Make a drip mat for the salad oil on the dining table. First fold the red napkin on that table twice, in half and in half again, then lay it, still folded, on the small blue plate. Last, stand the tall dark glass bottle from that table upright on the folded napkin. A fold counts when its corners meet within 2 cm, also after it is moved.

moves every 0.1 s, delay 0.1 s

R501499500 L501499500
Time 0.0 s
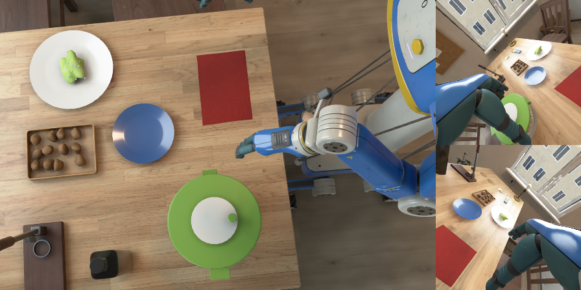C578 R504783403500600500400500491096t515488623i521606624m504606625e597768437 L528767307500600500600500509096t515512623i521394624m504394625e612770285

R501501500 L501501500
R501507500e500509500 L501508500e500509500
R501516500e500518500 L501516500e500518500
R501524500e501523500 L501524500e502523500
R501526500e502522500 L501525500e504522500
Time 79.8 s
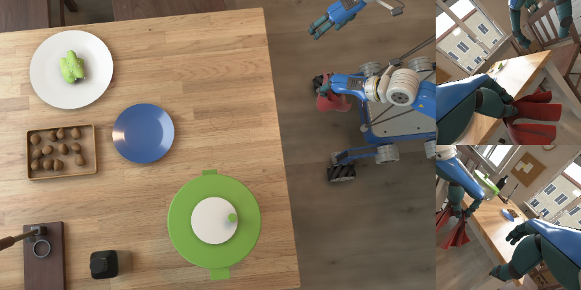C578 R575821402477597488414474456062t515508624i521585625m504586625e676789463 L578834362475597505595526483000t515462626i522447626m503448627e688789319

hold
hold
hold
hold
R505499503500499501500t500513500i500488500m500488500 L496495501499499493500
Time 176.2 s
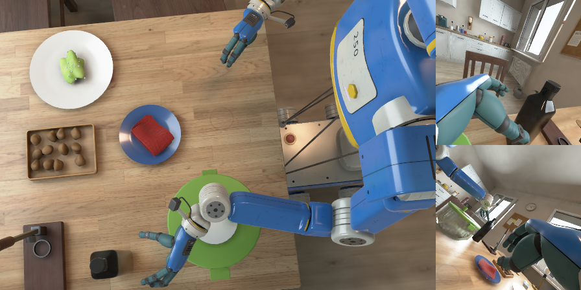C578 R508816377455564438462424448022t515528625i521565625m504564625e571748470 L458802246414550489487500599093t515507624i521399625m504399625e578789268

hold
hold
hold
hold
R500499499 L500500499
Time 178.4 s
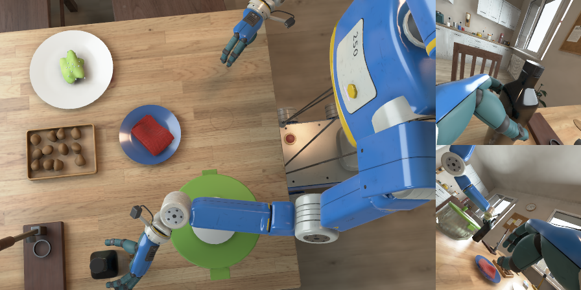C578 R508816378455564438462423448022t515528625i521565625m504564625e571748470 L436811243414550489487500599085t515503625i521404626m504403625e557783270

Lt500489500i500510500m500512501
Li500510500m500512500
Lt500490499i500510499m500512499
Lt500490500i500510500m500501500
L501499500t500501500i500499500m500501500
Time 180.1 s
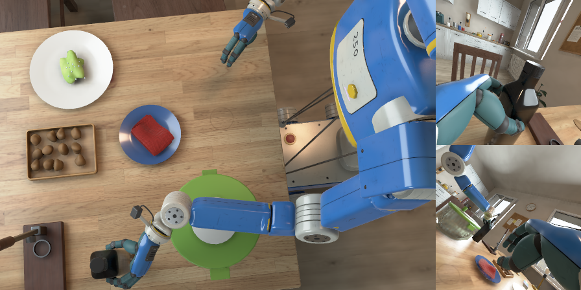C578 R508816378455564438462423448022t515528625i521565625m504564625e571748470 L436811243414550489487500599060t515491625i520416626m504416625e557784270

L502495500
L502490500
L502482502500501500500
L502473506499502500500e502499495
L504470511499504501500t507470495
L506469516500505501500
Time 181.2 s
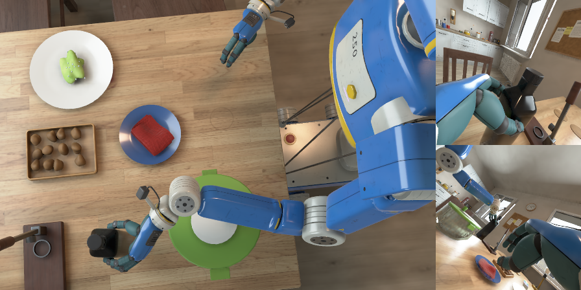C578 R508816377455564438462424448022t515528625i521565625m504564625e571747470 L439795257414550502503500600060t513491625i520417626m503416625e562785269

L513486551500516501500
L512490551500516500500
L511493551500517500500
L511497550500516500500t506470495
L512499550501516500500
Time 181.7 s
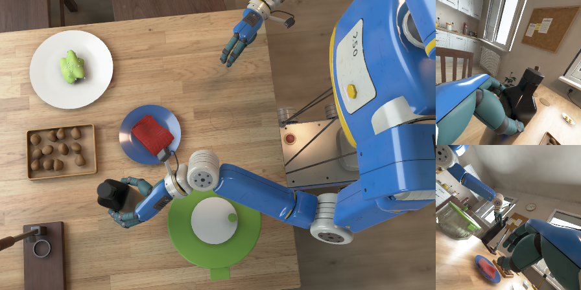C578 R508816378455564438462423448022t515528625i521565625m504564625e571747470 L444791284418550526530500595060t513491625i520417626m503416625e568787270

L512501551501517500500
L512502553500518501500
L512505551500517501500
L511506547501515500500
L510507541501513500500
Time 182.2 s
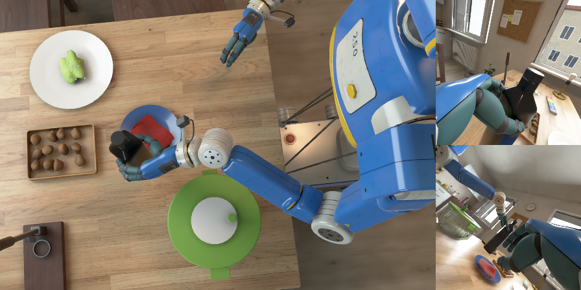C578 R508816378455564438462423448022t515528625i521565625m504564625e571747470 L448793310427550547555501584060t514491625i520417626m503416625e569788271

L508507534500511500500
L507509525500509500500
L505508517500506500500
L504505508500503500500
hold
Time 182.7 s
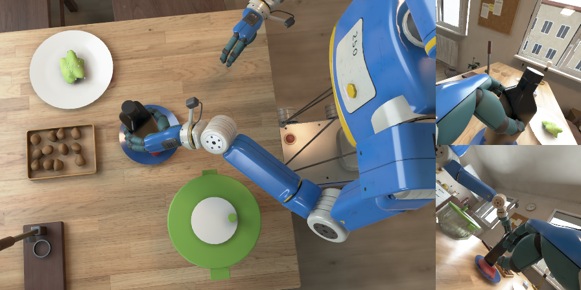C578 R508816378455564438462423448022t515528625i521565625m504564625e571748470 L451800330439551561571500570060t515491625i520417626m503416625e568787272

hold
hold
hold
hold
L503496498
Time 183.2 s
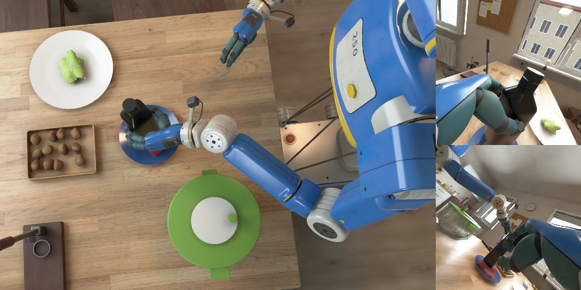C578 R508816378455564438462423448022t515528625i521565625m504564625e571748470 L452801331440551562572500570060t515491625i520417626m503416625e568787272

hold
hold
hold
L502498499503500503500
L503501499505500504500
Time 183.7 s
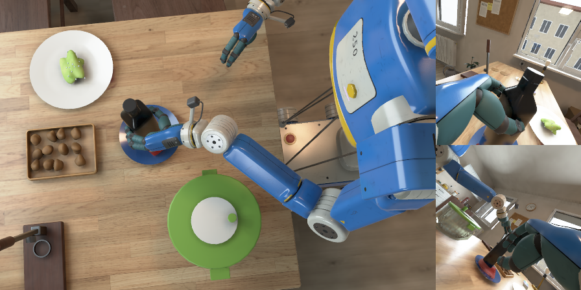C578 R508816378455564438462423448022t515528625i521565625m504564625e571748470 L452800330440551562572500570060t515491625i520417626m503416625e568787272

L504503499504501504500
L503501499503501503500e501500496
L503502499e497498494
L502502499e496498494
L502503499e498499498
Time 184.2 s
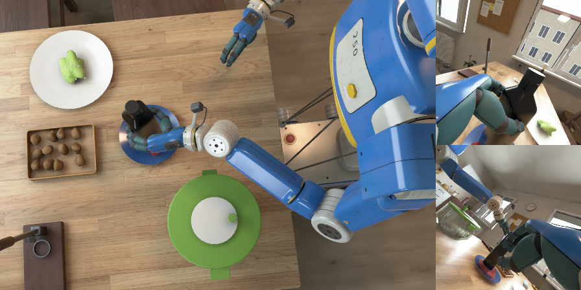C578 R508816378455564438462423448022t515528625i521565625m504564625e571748470 L452802331438544565572500569060t514491625i520417626m503416625e570788271

L502503499e499500500
L502504499e500500501
L502504499e500500502
Le500500502
L501503499
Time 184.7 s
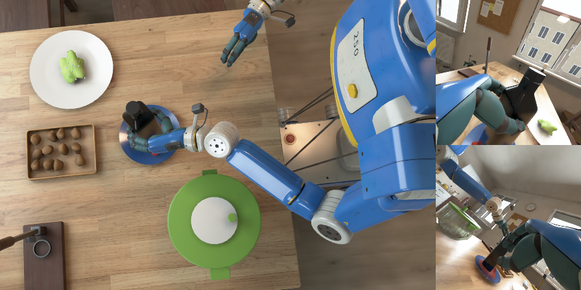C578 R508816378455564438462423448022t515528625i521565625m504564625e571747469 L452804330437543565572500569060t516491625i521417626m504416625e570788271

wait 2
Lt501477497i500514499m500509499
Lt500492500i500505500m500503500
Lt500501500i500499500m500499500
Lt500503500i500497500m500497500
L501501500t500504500i499495500m500495500
Lt499516499i500483500m500484500
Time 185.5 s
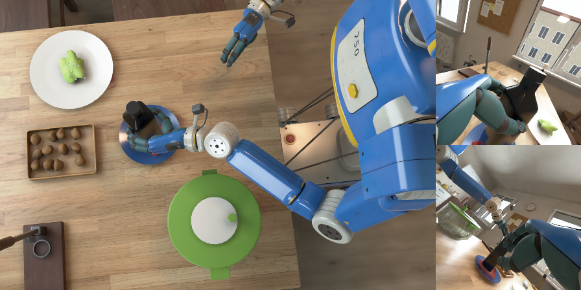C578 R508816378455564438462423448022t515528625i521565625m504564625e571748469 L452805330438543565572500569064t517494625i521415626m504415625e570788271

Lt499519498i500486500m500483500
Lt499512498
L501499498t499503499i500497499
hold
Lt500499501
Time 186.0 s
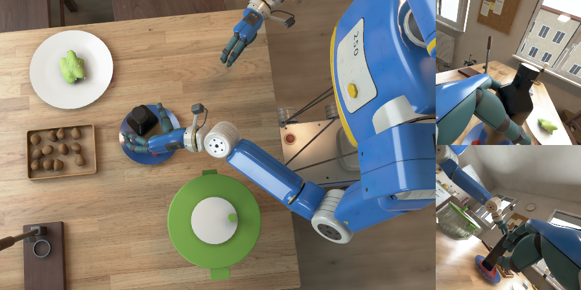C578 R508816378455564438462423448022t515528625i521565625m504564625e571748469 L452805331438544565572500569096t515511623i521400626m504397626e570788271

hold
L501499499
hold
hold
hold
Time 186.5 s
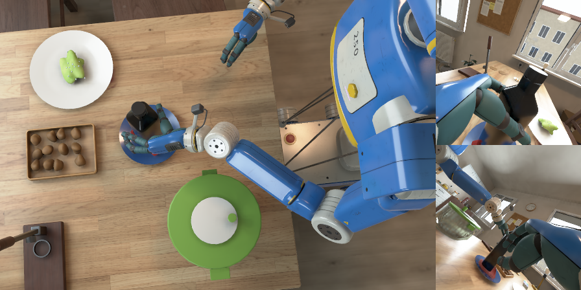C578 R508816378455564438462423448022t515528625i521565625m504564625e571748469 L452806330438544565572500569096t515510624i521399626m504396625e570788271

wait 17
L501499500t500502500i500496499m500497500
L502499501
hold
L503498500
L503498500i500499500
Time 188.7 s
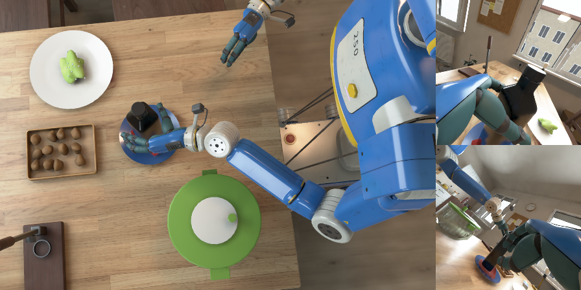C578 R508816378455564438462423448022t515528625i521565625m504564625e571748469 L452806331438544565572500569096t515512623i521395624m504394626e570788272

L503499501
hold
hold
hold
hold
hold
hold
hold
hold
hold
hold
hold
hold
hold
hold
hold
hold
L501498499
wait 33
L505498496
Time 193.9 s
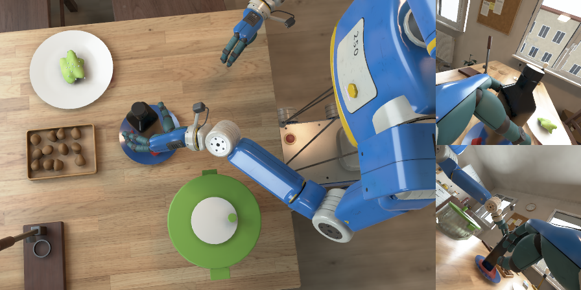C578 R508816378455564438462423448022t515528625i521565625m504564625e571748469 L453806331438544565572500569096t515512623i521396625m504394626e570788272

L510498492
L514497487
L516495483
L519494480
L521493478
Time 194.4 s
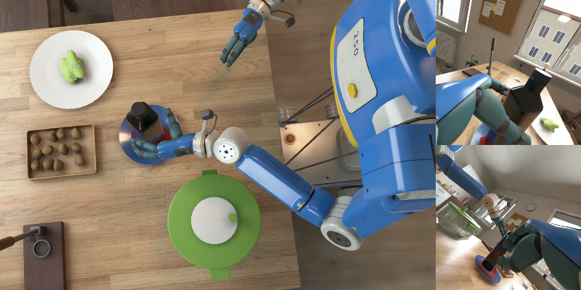C578 R508816378455564438462423448022t515528625i521565625m504564625e571748469 L458805327438544565572500569096t515512623i521396625m504394626e575788267

L524489474
L527483470
L532475465
L533472464
L522480475
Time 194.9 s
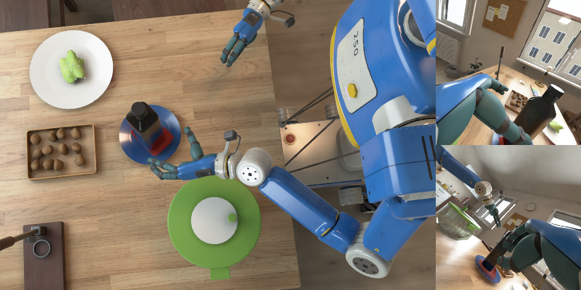C578 R508816378455564438462423448022t515528625i521565625m504564625e571748469 L473796311438544565572500569096t515512623i521396625m504394626e588784253

L509491490
L501498499
hold
hold
hold
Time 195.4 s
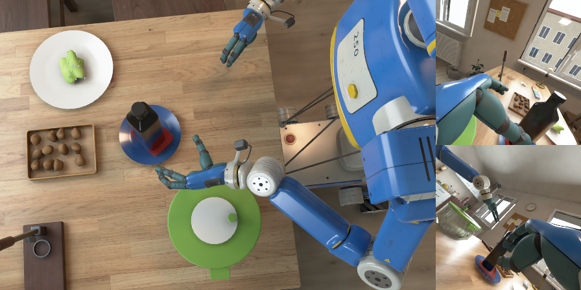C578 R508816378455564438462423448022t515528625i521565625m504564625e571748469 L477793307438544565572500569096t515512623i521396625m504394626e593780246

hold
hold
hold
hold
hold
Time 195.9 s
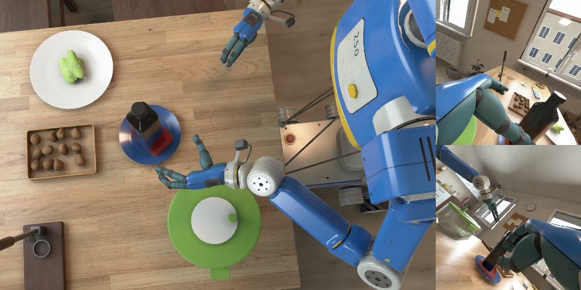C578 R508816378455564438462423448022t515528625i521565625m504564625e571748469 L477793307438544565572500569096t515512623i521396625m504394626e593780246

hold
hold
hold
hold
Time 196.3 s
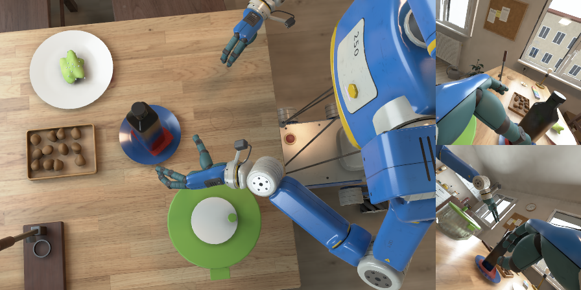C578 R508816378455564438462423448022t515528625i521565625m504564625e571748469 L477793307438544565572500569096t515512623i521396625m504394626e593780246

hold
hold
hold
hold
hold
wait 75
done
